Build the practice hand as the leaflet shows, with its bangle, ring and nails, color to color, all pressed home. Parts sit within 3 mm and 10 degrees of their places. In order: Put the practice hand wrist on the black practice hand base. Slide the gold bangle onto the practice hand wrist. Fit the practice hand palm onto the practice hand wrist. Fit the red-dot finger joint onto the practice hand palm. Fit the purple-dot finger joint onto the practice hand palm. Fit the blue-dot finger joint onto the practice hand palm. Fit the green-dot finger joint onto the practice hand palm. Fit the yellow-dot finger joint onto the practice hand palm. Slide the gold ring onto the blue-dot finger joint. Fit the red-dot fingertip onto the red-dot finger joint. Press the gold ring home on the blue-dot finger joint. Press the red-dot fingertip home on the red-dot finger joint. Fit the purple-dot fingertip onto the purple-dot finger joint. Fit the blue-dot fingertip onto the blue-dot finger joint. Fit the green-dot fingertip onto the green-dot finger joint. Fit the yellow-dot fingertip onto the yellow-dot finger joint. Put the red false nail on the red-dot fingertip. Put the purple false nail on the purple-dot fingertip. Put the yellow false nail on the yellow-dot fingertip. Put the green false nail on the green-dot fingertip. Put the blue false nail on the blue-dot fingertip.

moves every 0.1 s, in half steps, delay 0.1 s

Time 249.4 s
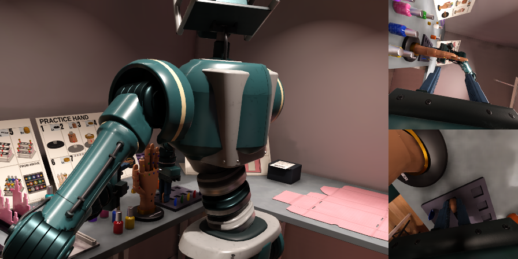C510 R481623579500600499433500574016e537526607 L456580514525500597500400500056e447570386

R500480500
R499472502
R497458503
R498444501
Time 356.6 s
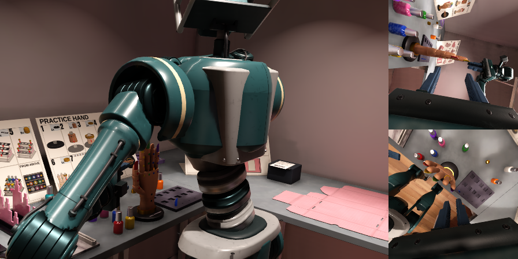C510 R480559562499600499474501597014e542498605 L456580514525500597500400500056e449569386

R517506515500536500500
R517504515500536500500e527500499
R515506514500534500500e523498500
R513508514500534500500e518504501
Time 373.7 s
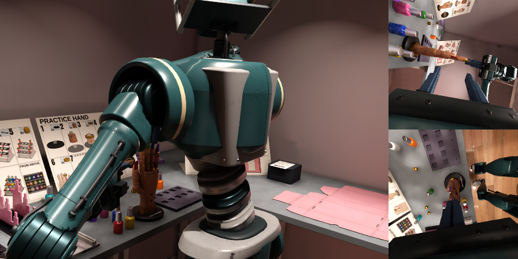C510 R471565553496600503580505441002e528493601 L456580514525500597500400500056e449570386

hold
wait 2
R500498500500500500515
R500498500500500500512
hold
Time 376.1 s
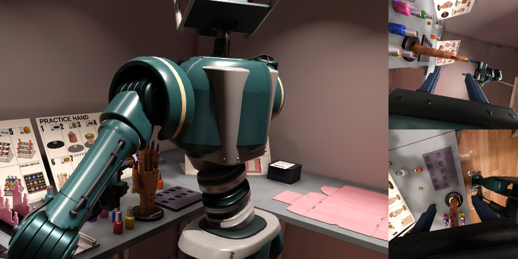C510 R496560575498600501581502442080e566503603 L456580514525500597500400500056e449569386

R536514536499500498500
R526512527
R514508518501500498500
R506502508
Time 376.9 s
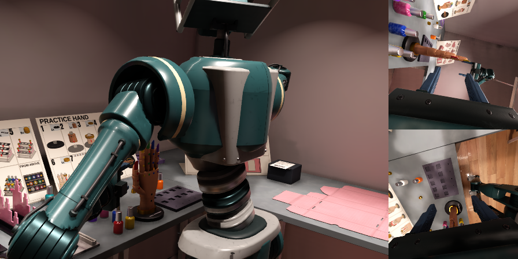C510 R502562581500600501581501442080e574509601 L456580514525500597500400500056e449569386

hold
hold
hold
hold
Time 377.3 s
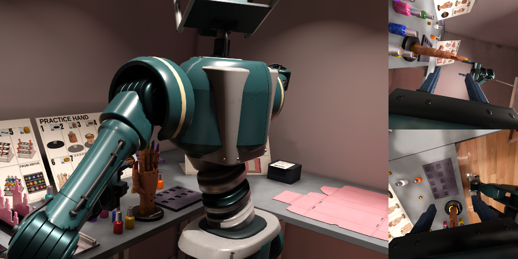C510 R502562581500600501581501442080e574509601 L456580514525500597500400500056e449569386

done
